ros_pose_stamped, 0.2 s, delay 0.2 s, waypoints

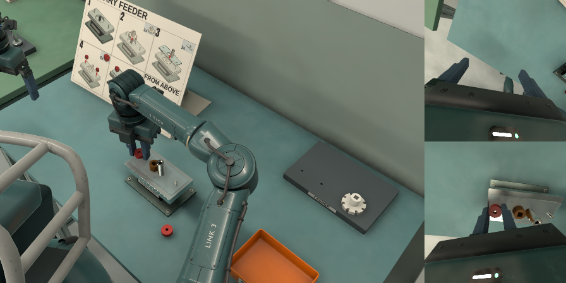R 463 54 86, 0 0 -100, -3 -100 0, 27. L 473 396 179, 0 0 -100, 0 -100 0, 110. Base. Camera -116 -350 874, 63 23 -74, 35 -94 0
right_pose: {position: {x: 0.4628, y: 0.0537, z: 0.0857}, orientation: {x: 1.000, y: -0.015, z: 0.000, w: 0.001}}
right_gripper: {position: 0.0265}
left_pose: {position: {x: 0.4725, y: 0.3959, z: 0.1786}, orientation: {x: 1.000, y: 0.000, z: 0.000, w: 0.000}}
left_gripper: {position: 0.1100}
base: {forward: 0.0000, left: 0.0000, turn_left: 0.000}

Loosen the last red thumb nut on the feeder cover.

right_pose: {position: {x: 0.4634, y: 0.0535, z: 0.0861}, orientation: {x: 0.931, y: 0.366, z: 0.001, w: 0.000}}
right_gripper: {position: 0.0405}
left_pose: {position: {x: 0.4722, y: 0.3953, z: 0.1790}, orientation: {x: 1.000, y: 0.000, z: 0.000, w: 0.000}}
base: {forward: -0.0006, left: 0.0001, turn_left: 0.000}
